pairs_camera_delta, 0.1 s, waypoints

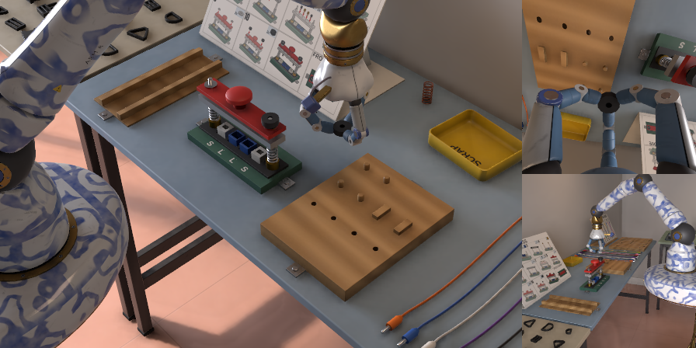R 132 -67 1347, 6 74 67, -40 -60 69, 23, tips 0 -20 131, 17 9 131, -16 9 131. Base. Camera 988, -5 -74 -67

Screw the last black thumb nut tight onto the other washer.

position x=-61 y=-47 z=+17 rotation rx=-1.3 ry=-19.7 rz=-17.2 grip=-15 thumb thumb_x=+0 thumb_y=+10 thumb_z=-6 index index_x=-15 index_y=-8 index_z=-11 middle middle_x=+14 middle_y=-8 middle_z=-10 | base forward=+0 left=+0 turn_left=+0.0
